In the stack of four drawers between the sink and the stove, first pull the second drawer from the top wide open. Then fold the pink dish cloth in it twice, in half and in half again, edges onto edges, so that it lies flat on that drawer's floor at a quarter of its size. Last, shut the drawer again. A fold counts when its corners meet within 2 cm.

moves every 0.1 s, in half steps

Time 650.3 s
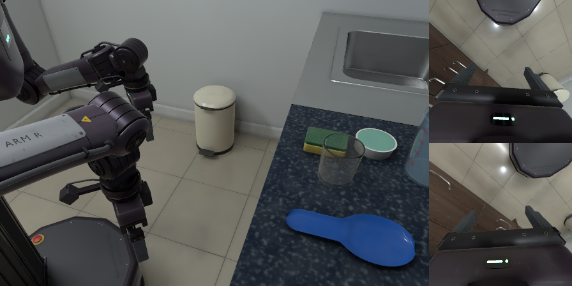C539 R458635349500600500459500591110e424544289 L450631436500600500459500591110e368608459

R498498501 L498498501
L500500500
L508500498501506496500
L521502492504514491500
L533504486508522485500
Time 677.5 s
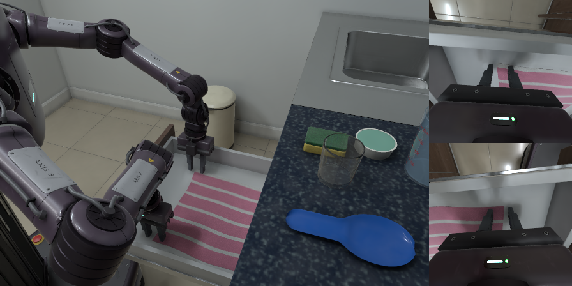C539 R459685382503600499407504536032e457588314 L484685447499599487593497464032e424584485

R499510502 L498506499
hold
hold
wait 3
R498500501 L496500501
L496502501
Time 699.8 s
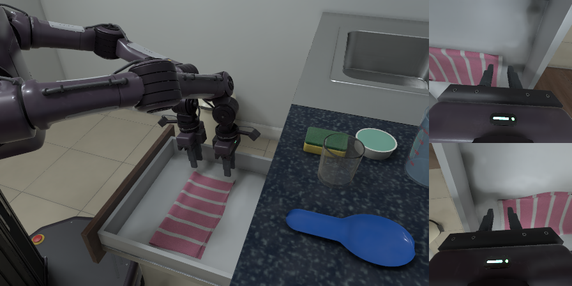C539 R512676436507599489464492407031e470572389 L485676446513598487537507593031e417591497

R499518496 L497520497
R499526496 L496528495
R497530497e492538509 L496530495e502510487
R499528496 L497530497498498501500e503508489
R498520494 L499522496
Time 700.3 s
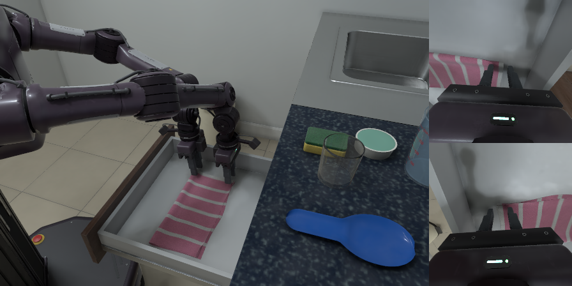C539 R512684435506599489464492407031e469578390 L485684445513598486536508593031e417594495

R497512497 L498512499
L498504499
hold
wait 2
R498500499
L498502501
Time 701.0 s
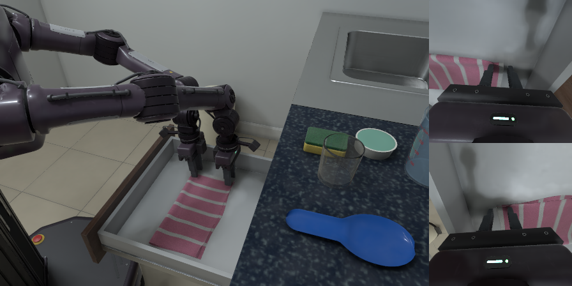C539 R512685435507599489464492407031e468580390 L485685445513598486536508593031e417595494

R497502497
hold
R498500499500500500494 L498502499500500500494
hold
hold
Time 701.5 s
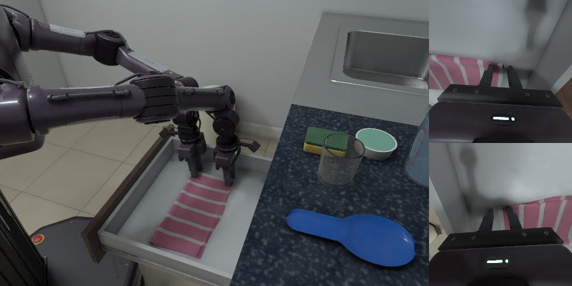C539 R512686435507599489464492407031e468580391 L485686445513598486536509593031e417595494

hold
hold
R497500497 L498500501
L498502501
R498502499
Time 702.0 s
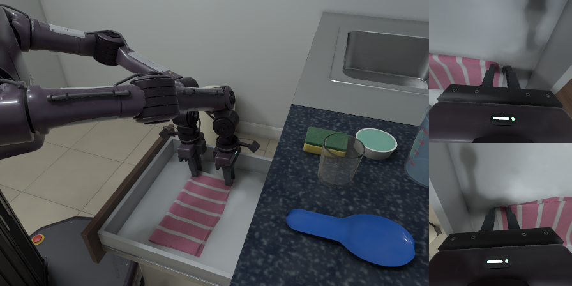C539 R512686435507599489464492407025e468580390 L485686445513598486536508593025e417595494

L498504501
R499504498
R499504498499500498493 L500504500500500500493
hold
hold
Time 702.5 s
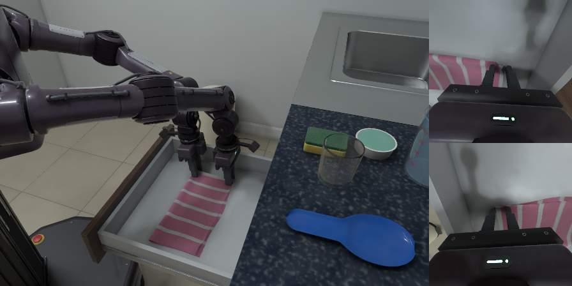C539 R512686435507599489464493407018e468580391 L485686445513598486536508593025e417595493

R497502497
R497502497
R497504497 L496502495
hold
hold
hold
L497504497
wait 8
L496504495
R497506497
hold
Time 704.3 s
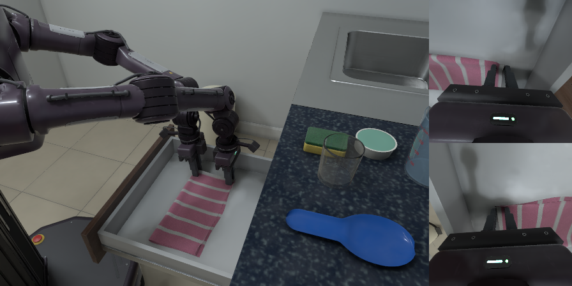C539 R512686435507599489464493407018e468580390 L485686445513598487536507593019e417595494

R497504497
R497504497498500501493 L496504495498500501492
hold
hold
R497504497500500500500
hold
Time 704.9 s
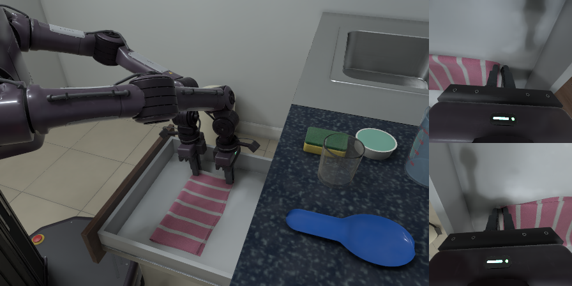C539 R512686435507599489464492407011e468580391 L485686445513598487536508593011e417595494

hold
R497504497500500500495 L499504496498500501496
hold
L498504499500500500500
hold
R497506497 L498506499
R497504497
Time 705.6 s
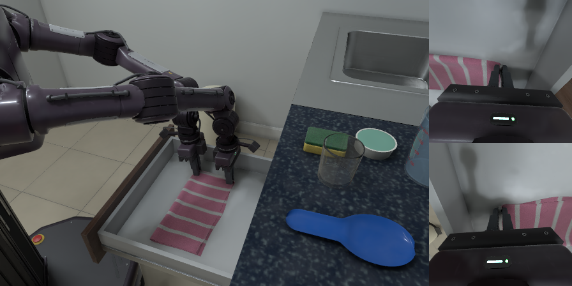C539 R512686435507599489464492407008e468580391 L485686445513598486536508593006e417595493

hold
hold
hold
L498504499
hold
hold
hold
L498506499
hold
hold
L498504499
hold
L498506499
hold
hold
L498504499
hold
L498506499
hold
hold
hold
L498504499
hold
hold
L498506499
hold
hold
L498504499
hold
L498506499
hold
hold
hold
L498504499
hold
hold
L498506499
hold
hold
L498504499
hold
L498506499
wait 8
R498496499 L496496499
R498484499501498502500 L494484502
R498466499504498501500 L496466501500500500495
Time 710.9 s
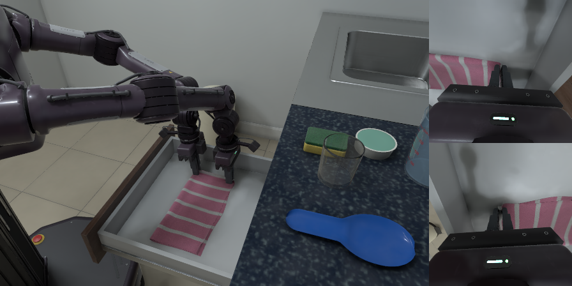C539 R512685435506599489464492407008e468579390 L485685445513598486536508593005e417595494

R498448501506500500500 L496450501
R498438501507500502500 L498438501502500501500
R498432501509500502500 L499432502
R498428501511500501500 L501428502
R498426501511500503500 L499426502501500502500e513452502
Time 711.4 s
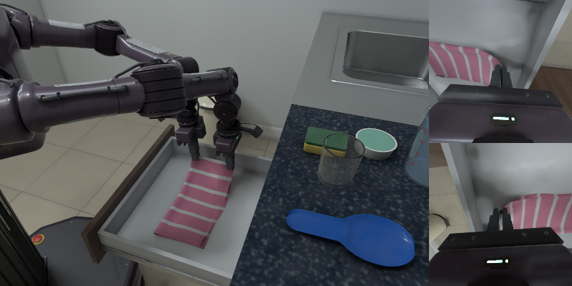C539 R512668435506600497465499406008e473568379 L485668446513598487536507593003e418588498

R499424502511500503500 L498424501e514434504
R499426502511500503500 L498426501502500501500e513432500
R498436501509498504500 L499436502e510442497
R500446500507498502500 L499448502e506448498
R498464501504500501500 L498464501e508462498
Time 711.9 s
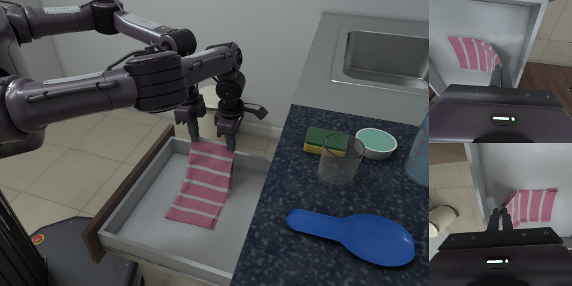C539 R512650436503600507465508406008e475558369 L485650446512599489536506593003e420571499

R498478501504500501500 L498478501e503476497
R498488501 L498490501501500502500
hold
hold
hold
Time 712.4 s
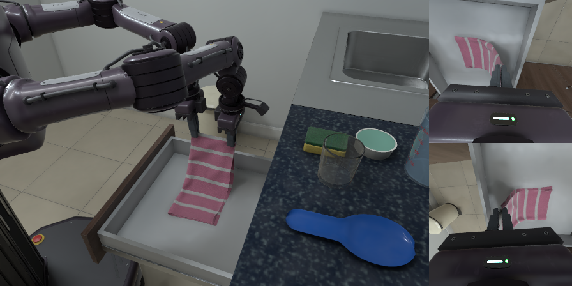C539 R513647436503600509465509407008e475557368 L485647446511599489536507593003e420567498

L496498501
hold
hold
R498500501
hold
R498498501
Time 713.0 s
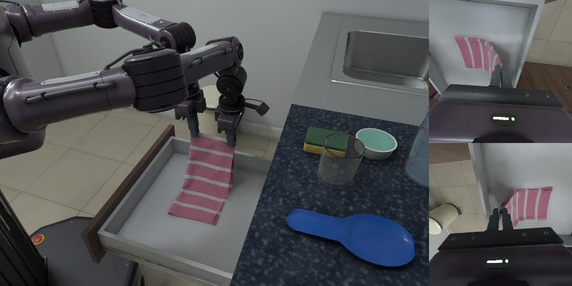C539 R513647436503600509465509407008e475557368 L485647446511599489536507593003e420567499

hold
hold
hold
R494502493501500498500 L494502495500498500500
R492506486505500496500 L492506486498498499500e501498498
R486514473512500497500 L486514473496496499500
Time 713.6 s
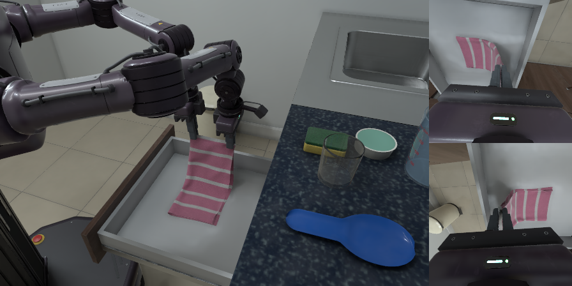C539 R512648434504599512466513407008e475557364 L484648444511599488535507594003e420567498

R481522462515498496500 L482520466494494500500
R475528451519496492500 L476528455494494500500
R472532448522498491500 L475534449494492500500
R472538446523498493500e479524400 L472540448492492500500
R472542448521498494500 L473542452492494500500
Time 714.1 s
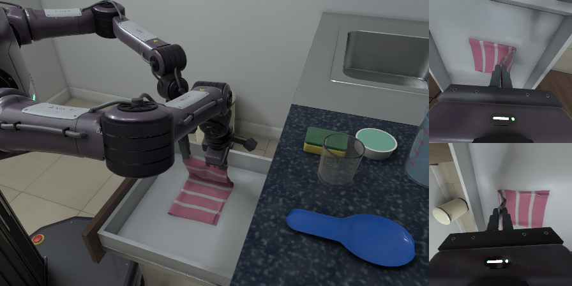C539 R505657420510595531469532411008e472563337 L478657431512598482528514595003e421574497

R473544452517498493500 L474546453494494500500
R476544453515498494500 L476548455494494500500
R476546455515498494500 L477552459496496499500
R477550457513498496500 L480552460496496499500
R478548461512498497500 L481550464496496499500
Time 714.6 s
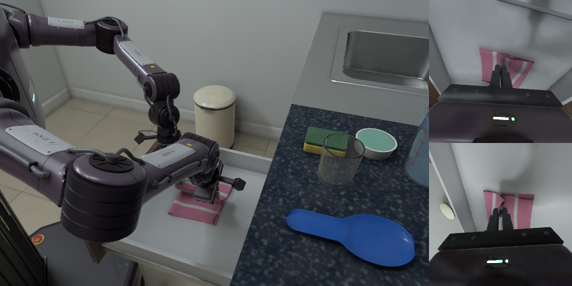C539 R498672406514588545473547416008e462572316 L472673418513597478523518595003e421587491

R481544464509498495500 L482548468496496499500e501528481
R485538471505500496500 L484540473e501522481
R487532479504500499500 L487532479e499520484
R492524486 L490524486e500516485
R495516489 L493518492e500510492
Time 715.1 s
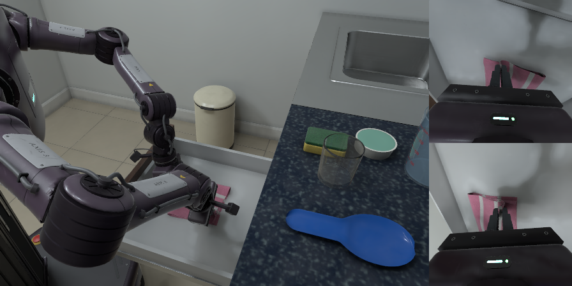C539 R496680401515587548474550417008e459575313 L469682412513597477522519596003e421591487

R496506495
hold
L496498501
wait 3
R499498502
hold
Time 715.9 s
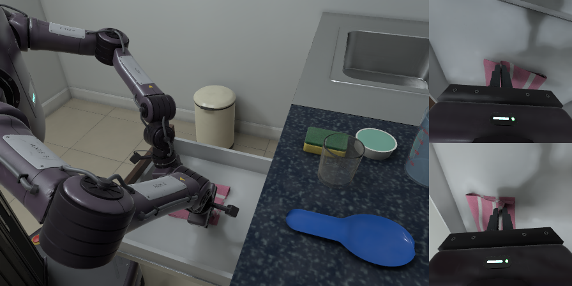C539 R496681401515587548474550417008e459575313 L469682412513596477523519596003e422592487

hold
R500498500
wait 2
R501502498 L500502492
R505506496 L502504485
R508506493 L505504482
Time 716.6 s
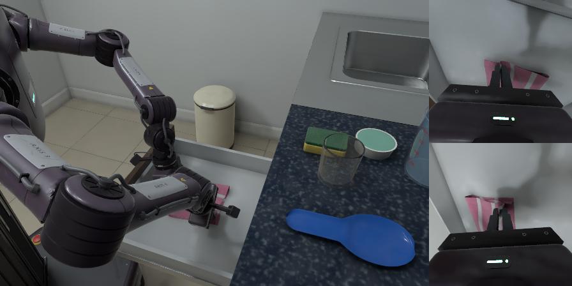C539 R497682400515587548474550417008e459575313 L470683410513597477523519596003e422592485

R510502493500500500512 L508502485499498498513
hold
L500498500500500500500
hold
hold
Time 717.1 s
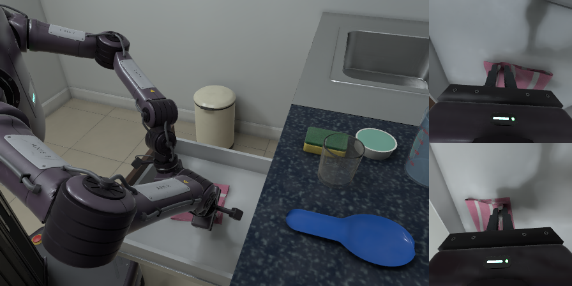C539 R498682399515587548474550417020e459576313 L471683408514596478522519596016e423592483

hold
R500498500
R503498497 L498492501
R507496496 L497488503
R510496493 L495482506
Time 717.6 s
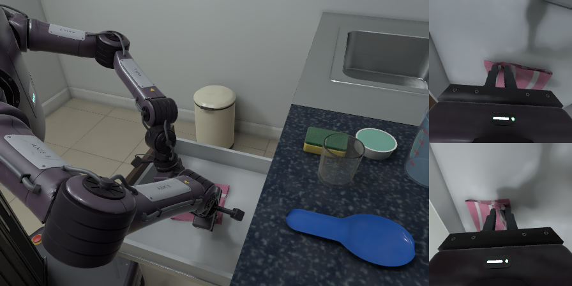C539 R499682398515587548474550417020e459575313 L471682408514596478522519596016e423592483

R511492488 L495476506
R505474482 L493470506
R495458476 L492468509
R490460480 L494472508
R492470488 L495480506
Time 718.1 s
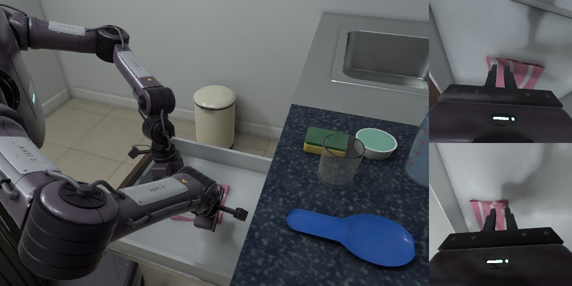C539 R500675393515587548474550417020e455573308 L470675410514596478522519596016e422589487

R496484495 L499490502
L498496501
hold
hold
R496500501498500501512 L498498501500500500516
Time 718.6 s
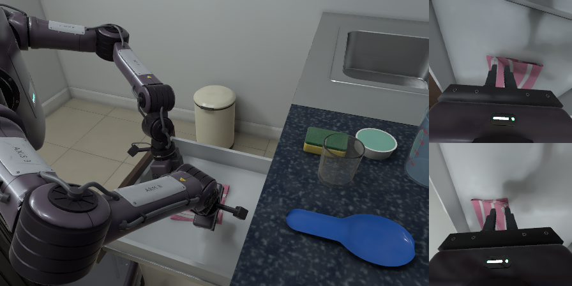C539 R500674393515587547474550417020e454572307 L470674410514596478522519596016e422588487

R496500501494500502500e512492511 L499498498
R497500503490500503500 L499500496
R497502503487498504500 L498502494502500499500
R497504505483498507500 L500502494504500499500
R497502505478500509500 L502502491504502501500
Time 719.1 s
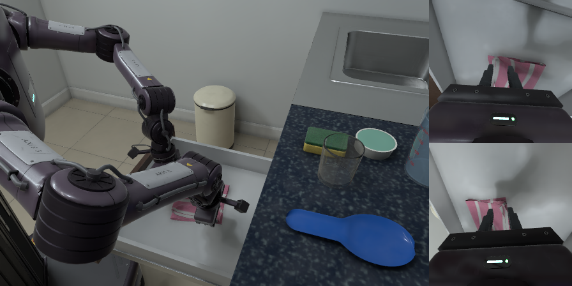C539 R499675393510592537473538412032e459571312 L470674409514597479522517596032e423588485

R494502508474498510500 L503502489506502500500
R494504508470498511500 L502502487506500500500
R494506508468498511500 L502504485506500500500
R494504508470498511500 L502504487506502500500
R493500506472498510500 L501502489506502500500
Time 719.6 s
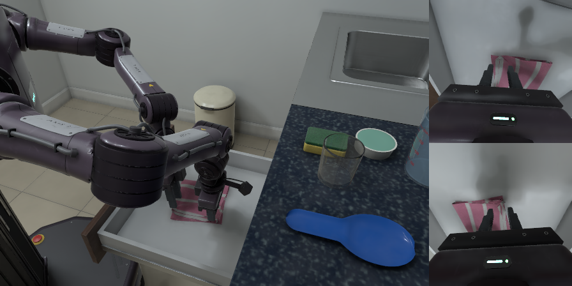C539 R498676395500600510472509404032e470569329 L471676405512598485524512596032e426588477

R493500506474498510500 L501502489
R495504504479498506500 L502504491504500499500
R495508504485498504500 L500508494
R496516501490500503500 L497514497502500499500e502498487
R496522501 L498522501e501502489
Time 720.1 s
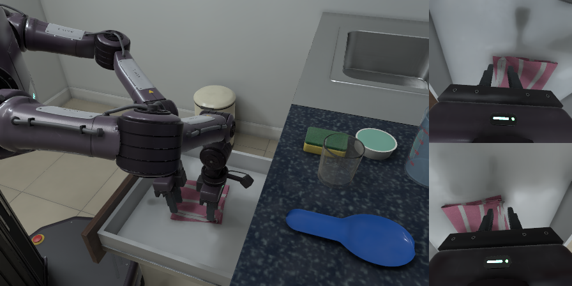C539 R497679396494600494473493404032e474570344 L472679403513598488524509597032e426588472

R498522501 L500522500e499514488
R498522501 L498522499e497514490
R498518501 L496518499
R498512501 L498514501
R498506501
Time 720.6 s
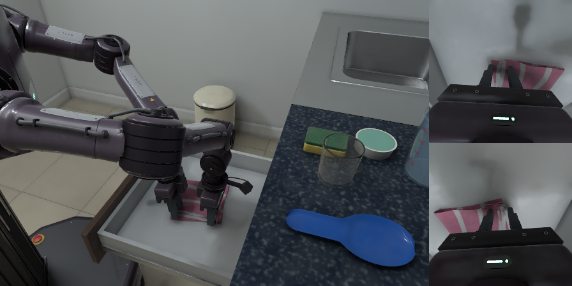C539 R497685396495600494473493404032e474573345 L472684403512598488524509597032e426590470

hold
hold
R498498501500500500490 L499498502500500500490
hold
hold
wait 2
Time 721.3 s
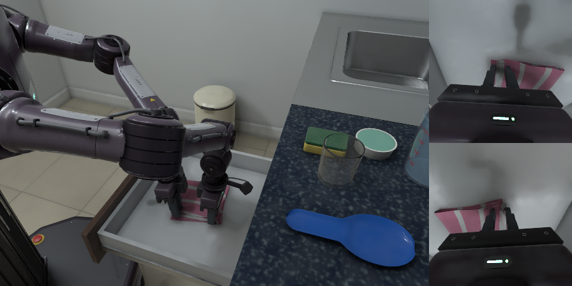C539 R497685396494600494473493404022e474573346 L472684403512598488524509597022e426590470

hold
R498498501500500500490 L496498501500500500489
hold
R498498501500500500497
hold
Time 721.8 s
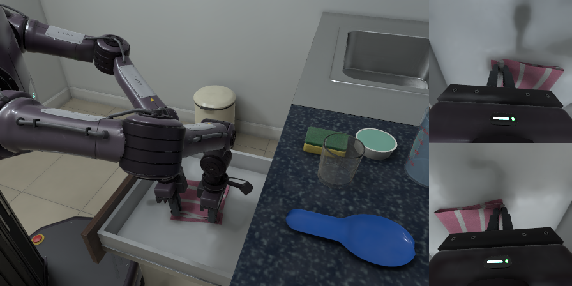C539 R497685396494600495473493404007e474573346 L472684403512599488524509597011e426590470

R498498501500500500495 L498500501500500500489
hold
hold
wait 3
R500492500 L498496499
R502482499 L499492496
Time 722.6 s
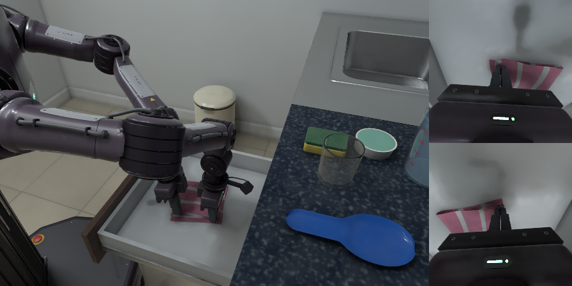C539 R498684396494600495473493404002e474573345 L472684403512599488524509597002e426590470

R504472499e503482503 L501488496
R506468498 L501484496
R508478498 L501488496
R510494497 L500498494
R508512498 L500504494
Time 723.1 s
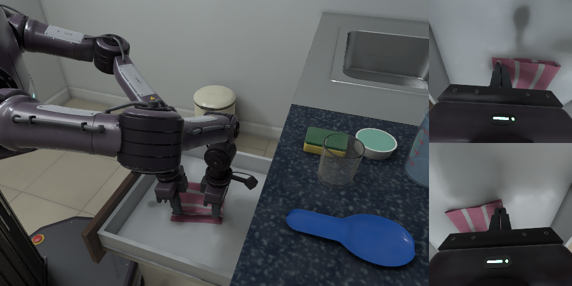C539 R500679396494600495473493404002e474569345 L473682401512599488524509597002e426589469

R504522499 L499508496
R504520501 L498508499
R502514501 L498506499
R500506500
hold
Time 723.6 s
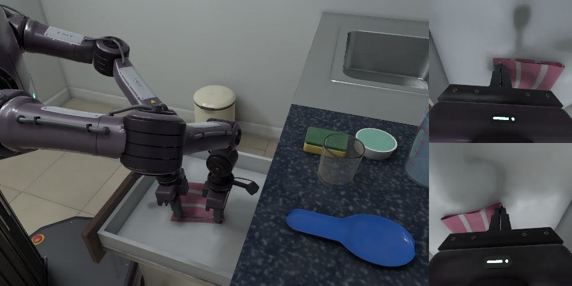C539 R501684396494600495473493404002e475572347 L473684400512598488524509597002e426590467

hold
hold
R500498500499500498516 L496500501500500500516
hold
R498498501500500500500
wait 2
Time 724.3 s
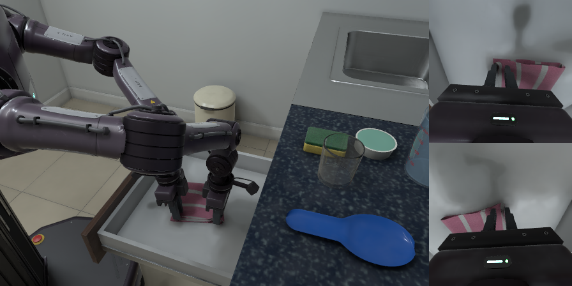C539 R501684395494600495473493404018e475572347 L473684400512599488524509597018e426591467

hold
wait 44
R498498499 L498498499
R496498495 L496498495
R495498489 L495498491
R492496486 L494498487
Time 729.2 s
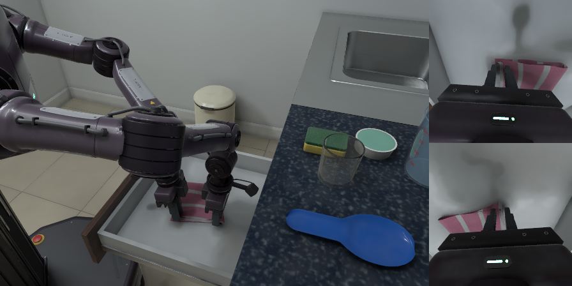C539 R500684394494600494473493404018e474572345 L472684399512599488524509597018e426591466

R491496482 L491498484
R491498482 L491498482
R491496484 L493494483
R491490484 L494488487
R492476488 L495476491
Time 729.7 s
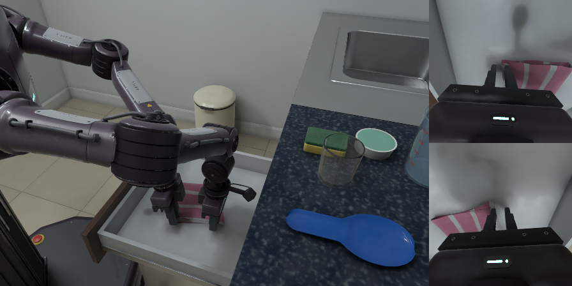C539 R498682389494600495473493404018e473571340 L471682394512599488524509597018e426591463

R494460493 L496460495
R497456497 L496456499
R498464501 L496466499
R498478501 L498478499
R498490501
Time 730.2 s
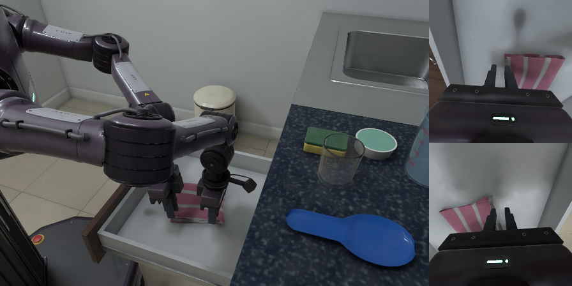C539 R498674388494600495473493404018e472566336 L470674394512598488524509597018e427587465

hold
hold
R498498501503500497500 L501494512
R498500499509500495503 L504490528
R498502499517502493500 L511484551e500486542
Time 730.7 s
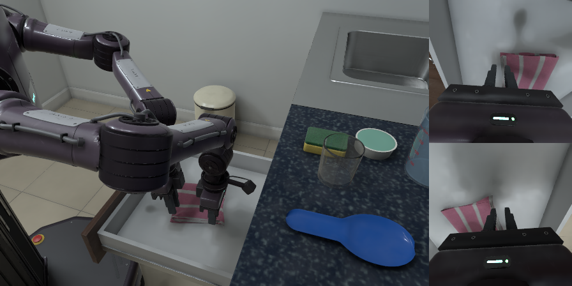C539 R498674388497600500473499404018e471567334 L471673398512599488524509597018e427587467

R498504499524502491504 L517478572e498480557
R498504499530502489500 L520474588e494478566
R498502499533502486500 L521470594
R499502496535502485500 L522470596
R499502496535502485505 L522470596
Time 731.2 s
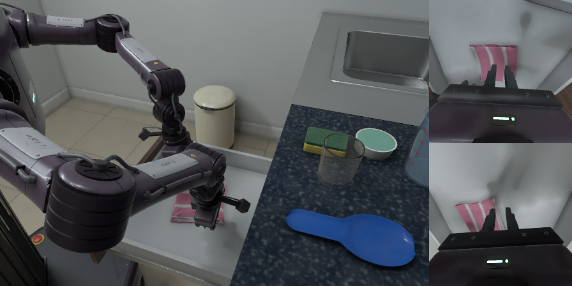C539 R498676387508595529472530409027e461570314 L478665423512598488524509597018e425581486

R497502497533504486500 L522472596
R498502499533504486500 L522474598500500500503
R498500499536502487500 L522478598
R497500497534502488504 L524482597500500500505e480482539
R498500494532502487500 L525488599e484478532
